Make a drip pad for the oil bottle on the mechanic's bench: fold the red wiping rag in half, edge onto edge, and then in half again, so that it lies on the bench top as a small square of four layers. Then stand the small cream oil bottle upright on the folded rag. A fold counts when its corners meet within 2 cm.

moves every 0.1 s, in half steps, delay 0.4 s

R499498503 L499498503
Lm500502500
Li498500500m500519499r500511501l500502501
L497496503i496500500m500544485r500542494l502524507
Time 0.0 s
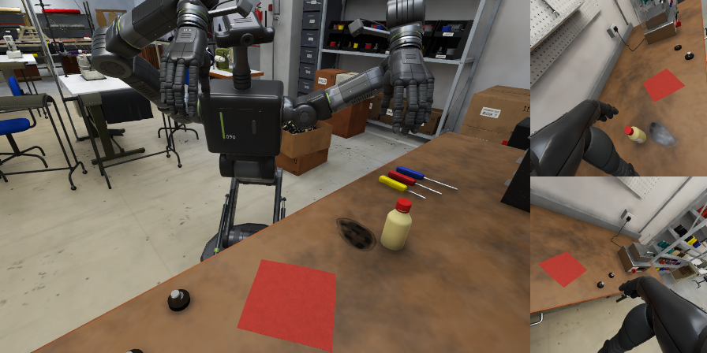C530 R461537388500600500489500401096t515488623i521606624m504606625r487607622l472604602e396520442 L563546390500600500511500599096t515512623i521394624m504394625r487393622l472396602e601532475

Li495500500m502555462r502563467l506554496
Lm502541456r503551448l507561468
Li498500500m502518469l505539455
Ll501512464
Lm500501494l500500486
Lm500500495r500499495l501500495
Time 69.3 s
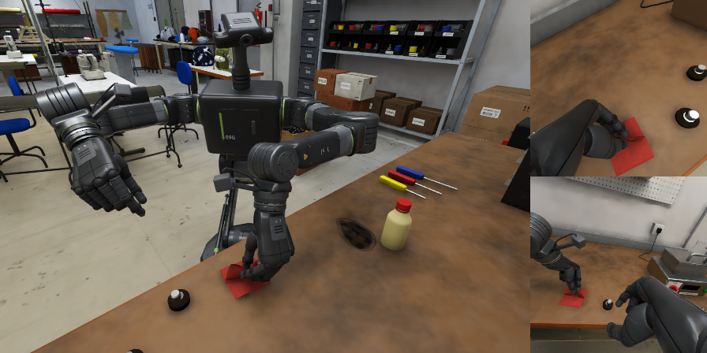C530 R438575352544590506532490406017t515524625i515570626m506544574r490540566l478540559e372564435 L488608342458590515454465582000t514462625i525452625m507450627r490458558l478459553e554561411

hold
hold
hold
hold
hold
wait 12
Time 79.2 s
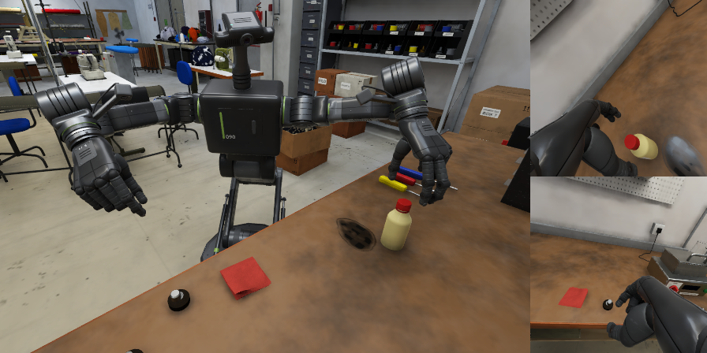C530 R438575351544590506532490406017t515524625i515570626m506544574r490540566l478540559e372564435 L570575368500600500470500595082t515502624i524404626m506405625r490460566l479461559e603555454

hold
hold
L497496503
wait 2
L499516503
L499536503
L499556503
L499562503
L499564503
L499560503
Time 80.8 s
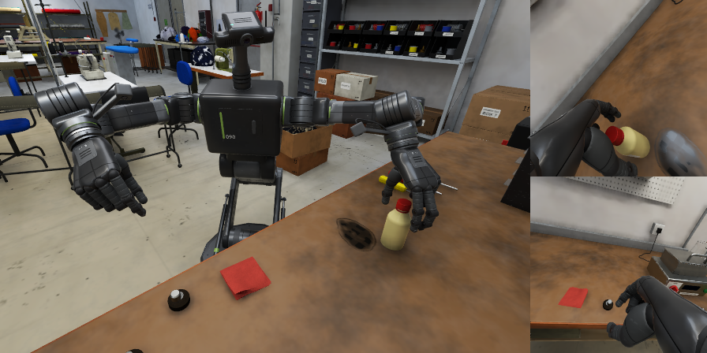C530 R438575351544590506532490406017t515524625i515570626m506544574r490540566l478540559e372564435 L570595369500600500470500595082t515502624i524404626m506405625r490460566l479461559e606562457

hold
Lt500495500i500504500m500506500
Lt500489500i500510500m500511500
Lt500489500i500511500m500512500
Lt500489500i500510500m500512500
Lt500490500i500511500m500512500
Lt500490500i500511500m500510500
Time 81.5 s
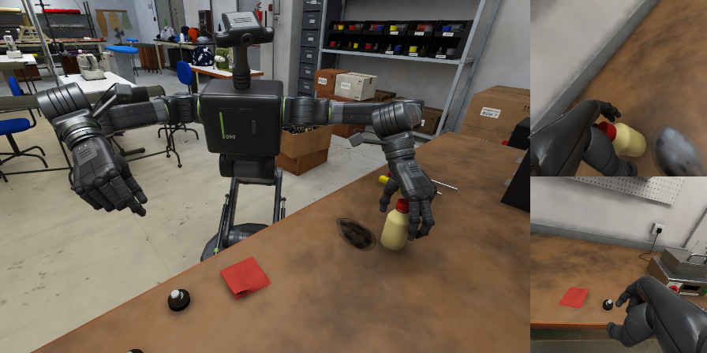C530 R438575351544590506532490406017t515524625i515570626m506544574r490540566l478540559e372564435 L570597368500600500470500595077t515499625i524407626m506408625r490460566l479461559e606563458

Lt500491500i500505500m500505500
Lt500502500i500502500m500501500
Lt500498499i500502499m500503499
Lt500493499i500505499m500505498r500500497l500500498
Lt501489498i499505499m500506498l501500497
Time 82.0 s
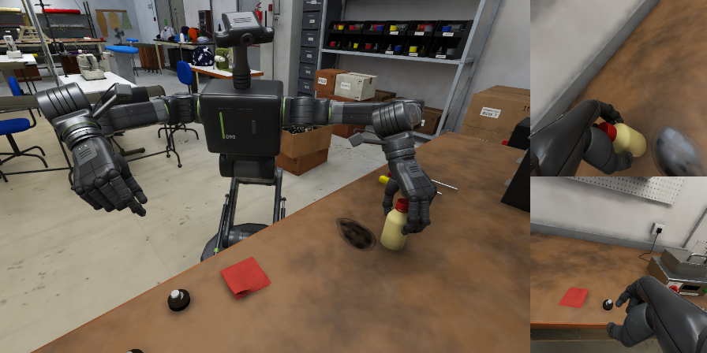C530 R438575351544590506532490406017t515524625i515570626m506544574r490540566l478540559e372564435 L570597368500600500470500595045t515484625i524424626m506424626r490460566l479461559e606563458

Lr500500497
Lt501488498i499506499m500507499r500500497l501499498
Lr500500497l501500498
Lt500489499l500500498
Lr500500497l500500498
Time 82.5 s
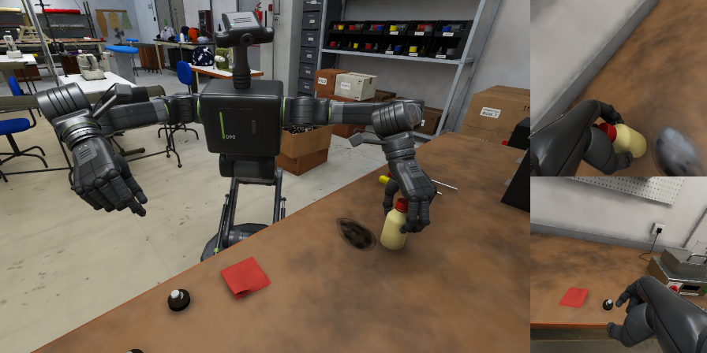C530 R438575351544590506532490406017t515524625i515570626m506544574r490540566l478540559e372564435 L570597368500600500470500595043t515484624i524426625m506425625r490460563l479461557e606563458

hold
L496494501t500488498r500499497l500499498
L492476501
Re500500500 L485452499e491478486
L470428494r500499499l500499499
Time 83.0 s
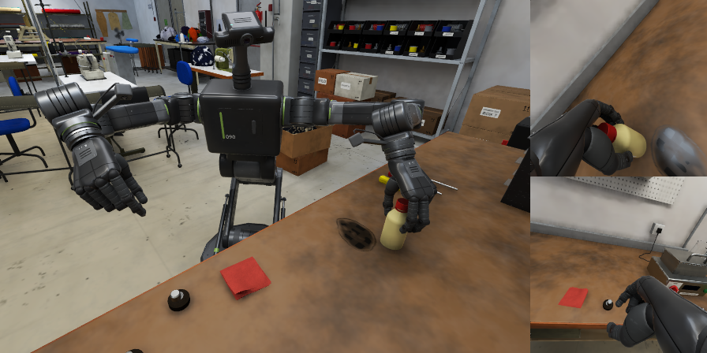C530 R438575351544590506532490406017t515524625i515570626m506544574r490540566l478540559e372564435 L570597368500600500470500595043t515484624i523427625m506426625r490460559l479460554e606563458

L451418489
L422434480500498500500
L400460473500496500500m500507498r499499499
L388486470500494500500e441458428
L383494467499494498500
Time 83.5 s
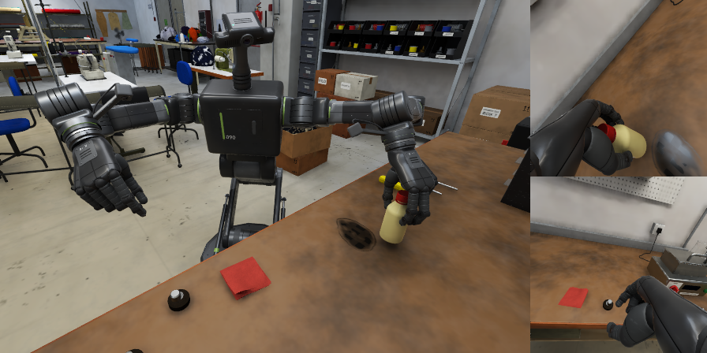C530 R438575352544590506532490406017t515524625i515570626m506544574r490540566l478540559e372564435 L565586367500600500470500595042t515484624i523427625m506426626r490459557l478459552e603557453

L384496469497494499500
L384498471498494501500
L386496470e413478432
L386496470500496500500e406478437
L393496472500494500500e407480447
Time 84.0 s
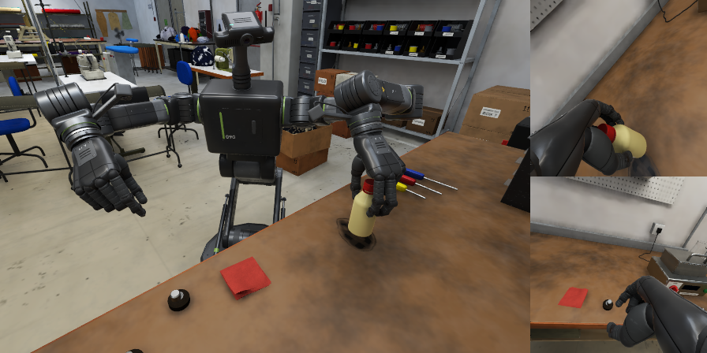C530 R438575351544590506532490406017t515524625i515570626m506544574r490540566l478540559e372564435 L538581359501600500466500594042t515484624i523427625m506426626r490458556l478458551e587548435

L403498475500494500500e410486455
L418502480498496501500e423492465
L427508483
L439514485
L441516484
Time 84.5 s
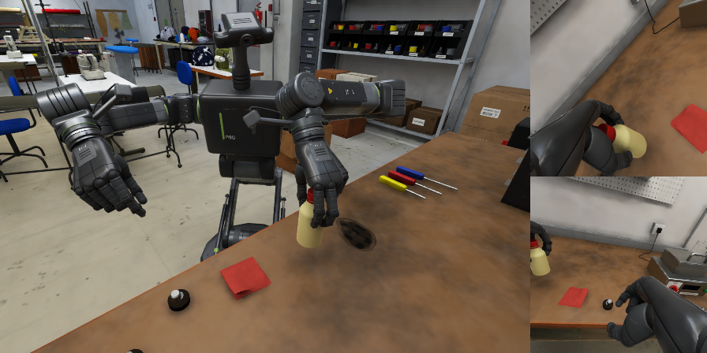C530 R438575351544590506532490406017t515524625i515570626m506544574r490540566l478540559e372564435 L513581352500600500462500592042t515484624i523427625m506426626r490458556l478458551e565543420

L441520486500498500500
L441524486
L448526487
L458522490498500501500
L476512494
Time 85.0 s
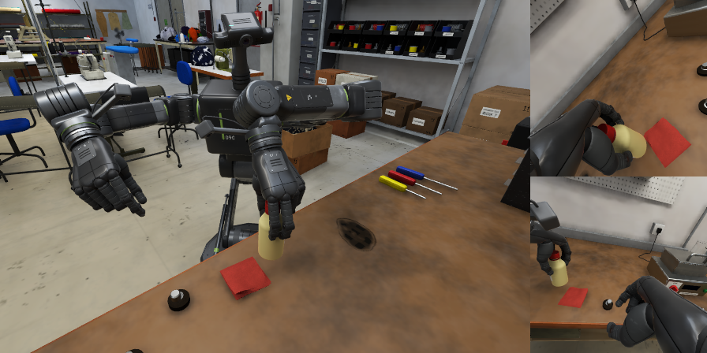C530 R438575351544590506532490406017t515524625i515570626m506544574r490540566l478540559e372564435 L494585346500600500460500592042t515484624i523427625m506426626r490458556l478458551e550544414

hold
hold
hold
hold
hold
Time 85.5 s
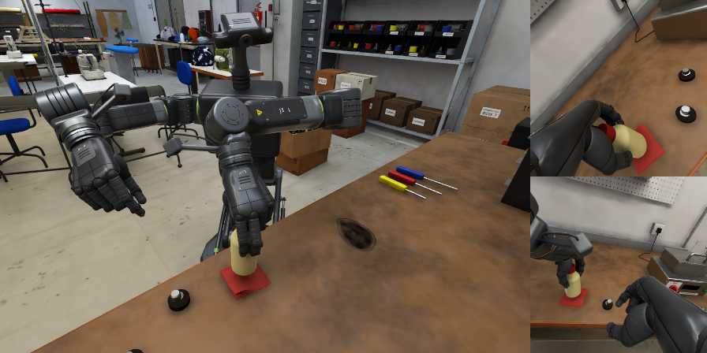C530 R438575351544590506532490406017t515524625i515570626m506544574r490540566l478540559e372564435 L485590344500600500460500592042t515484624i523427625m506426626r490458556l478458551e541547412

L503498503
hold
hold
hold
L503506501e497502499
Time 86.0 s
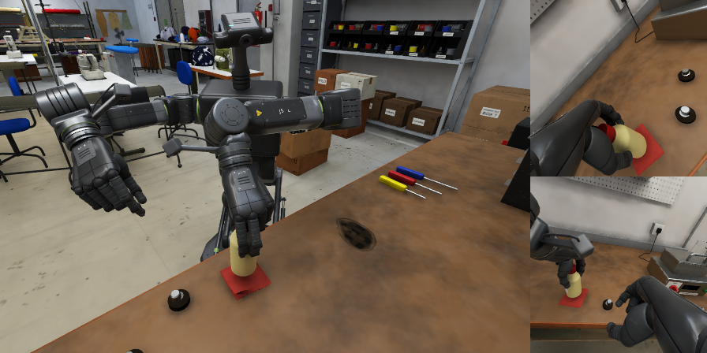C530 R438575351544590506532490406017t515524625i515570626m506544574r490540566l478540559e372564435 L485590344500600500460500592042t515484624i523427625m506426626r490458556l478458551e541547412

L503516501e499506498
L501522502e499508498
L501522502
L501518502
L503516503
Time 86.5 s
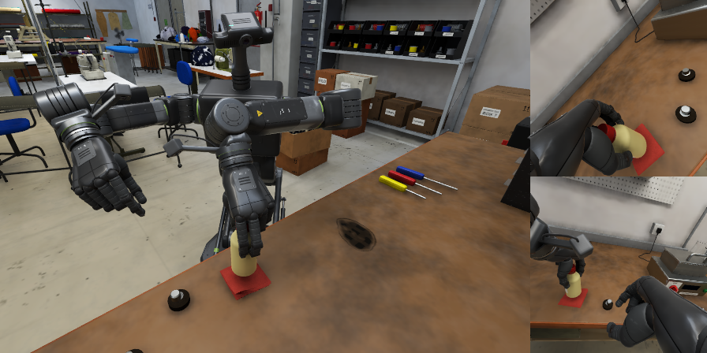C530 R438575352544590506532490406017t515524625i515570626m506544574r490540566l478540559e372564435 L485591344500600500460500592042t515484624i523427625m506426626r490458556l478458551e542547412

L503508501
hold
hold
Li500504500m500508498r500499499l500500499
hold
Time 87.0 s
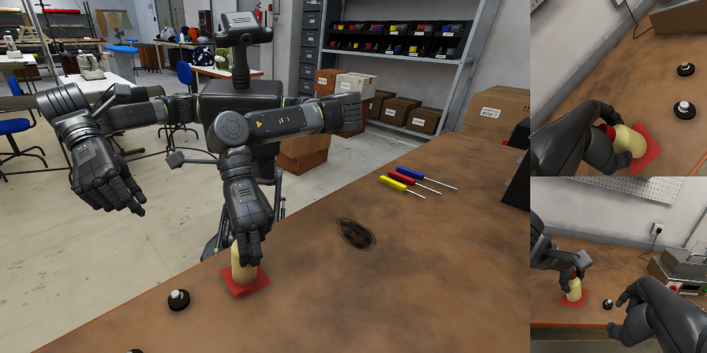C530 R438575352544590506532490406017t515524625i515570626m506544574r490540566l478540559e372564435 L485597344500600499460501592042t515483624i523427625m506426626r490458556l478458551e542549411

Lt500494500i500502500m500504499
Lt500501500i500500499m500501500r500501501l500500501
Li500499500m500499500
Lt500501500i500498500m500498500
Lt500502500i500497500m500497500
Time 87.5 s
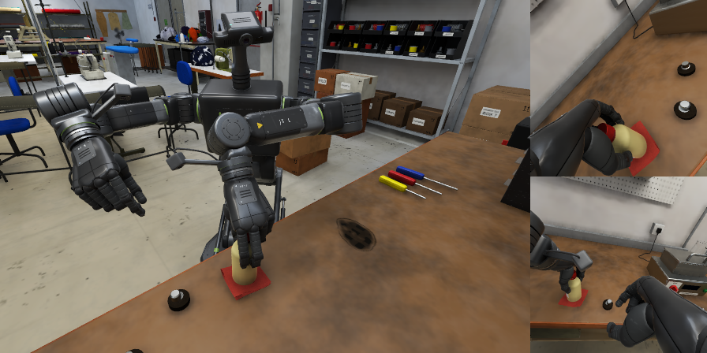C530 R438575352544590506532490406017t515524625i515570626m506544574r490540566l478540559e372564435 L485597344500600500460500592042t515484624i524427626m506426626r490457555l478458551e542549411

Lt500503500i499497500m500497500
Lt500508500i500491500m500491500r500500502l501502502
Lt500512500i500486500m500487499r500501506l501501502
Lt500513500i500484500m500486499l501502505
Lt500508500m500491500r500501503
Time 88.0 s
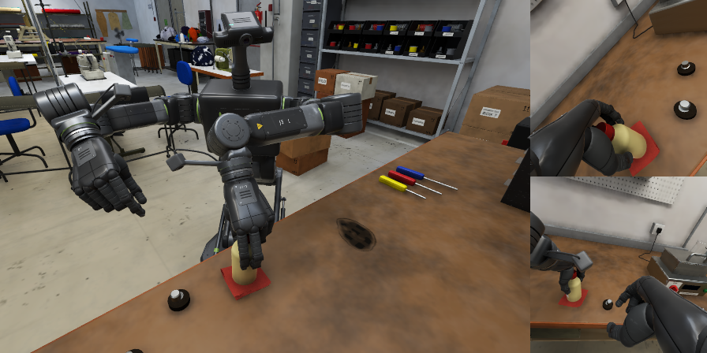C530 R438575351544590506532490406017t515524625i515570626m506544574r490540566l478540559e372564435 L485597344500600500460500592049t515487624i524424625m506422626r490458557l478458552e542549411

Lr500500502l500500503
Lr500500502l500500502
hold
Lr500500502l501500502
Lr500500502
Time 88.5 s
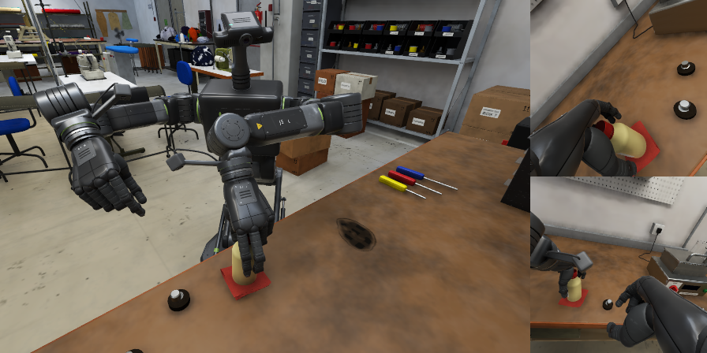C530 R438575352544590506532490406017t515524625i515570626m506544574r490540566l478540559e372564435 L485597344500600500460500592080t515501624i523406625m506406625r490459562l478461557e542549411

hold
Ll500500501
hold
L501488504
L501470504
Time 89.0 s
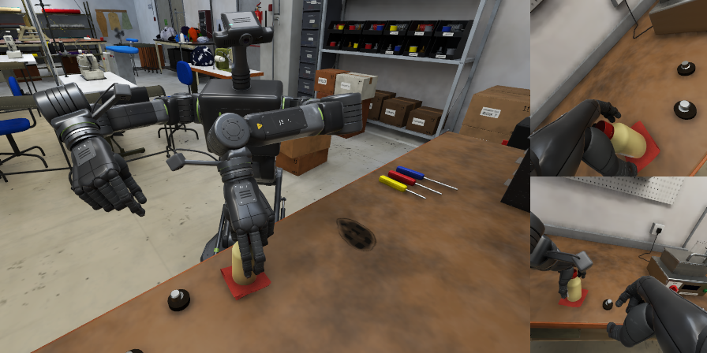C530 R438575352544590506532490406017t515524625i515570626m506544574r490540566l478540559e372564435 L485597344500600500460500592080t515501624i523406625m506406626r490459566l479461560e542549411

L501450502
L501438502
L501430504
Re503500497 L501430504e485468510
L506430511
L513434523
L526438540
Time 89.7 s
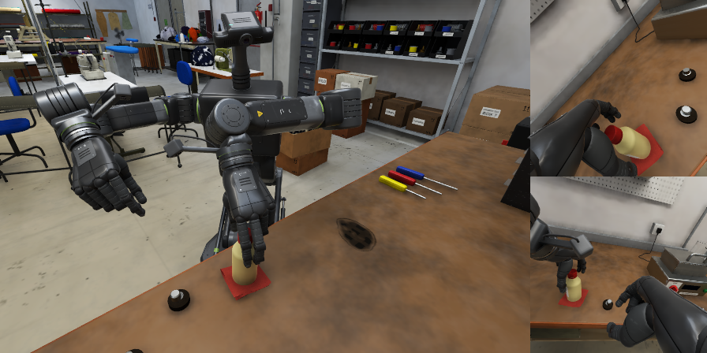C530 R438575352544590506532490406017t515524625i515570626m506544574r490540566l478540559e372564435 L485587344500600500460500592080t515501624i523406625m506406626r490459566l478461560e541545412

L537442559
L545444569
L542448567e551472528
L537456559e542474527
L528468545
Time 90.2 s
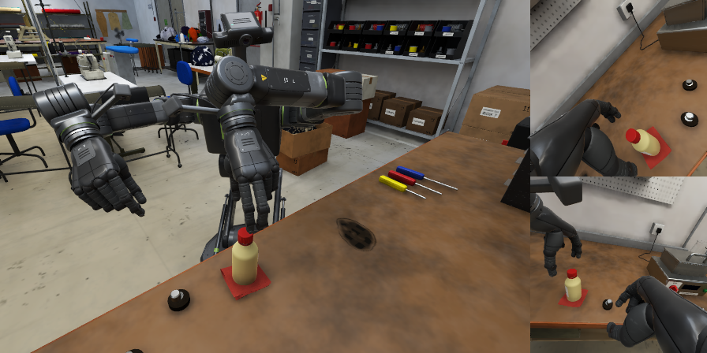C530 R438575351544590506532490406017t515524625i515570626m506544574r490540566l478540559e372564435 L488571349500600499460501592080t515501624i523406625m506406626r490459566l479461560e546536416

L519478527
L509488514
L502496506
hold
hold
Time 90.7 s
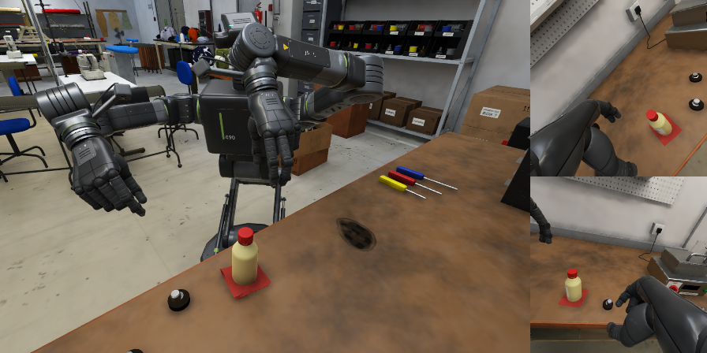C530 R438575352544590506532490406017t515524625i515570626m506544574r490540566l478540559e372564435 L497560363500600499460501592080t515501624i523406625m506406626r490459566l479461560e556531422

hold
hold
hold
hold
hold
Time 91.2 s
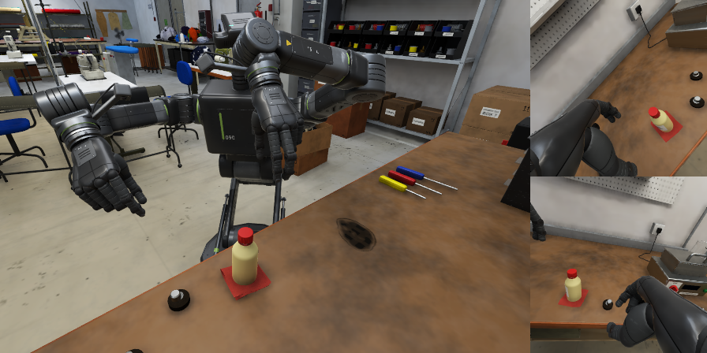C530 R438575351544590506532490406017t515524625i515570626m506544574r490540566l478540559e372564435 L498560364500600500460500592080t515501624i523406625m506406626r490459566l479461560e556531422

hold
hold
hold
hold
hold
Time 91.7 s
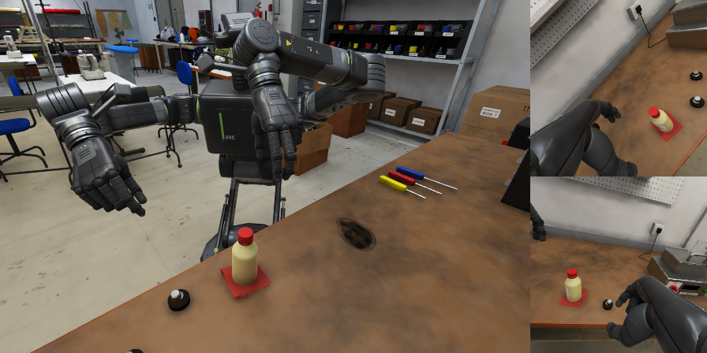C530 R438575352544590506532490406017t515524625i515570626m506544574r490540566l478540559e372564435 L498560364500600500460500592080t515501624i523406625m506406626r490459566l479461560e556531422

hold
hold
hold
hold
hold
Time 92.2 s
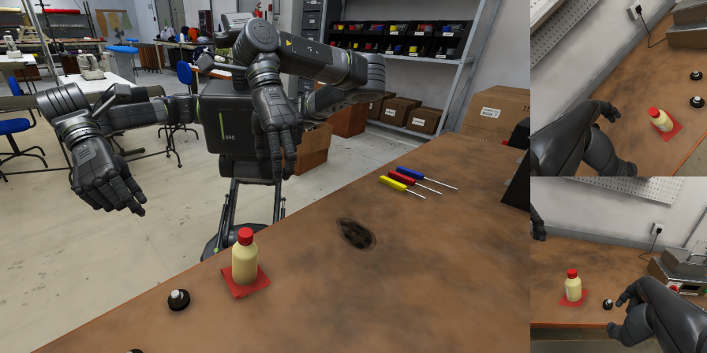C530 R438575352544590506532490406017t515524625i515570626m506544574r490540566l478540559e372564435 L498560364500600500460500592080t515501624i523406625m506406626r490459566l479461560e556531422

done
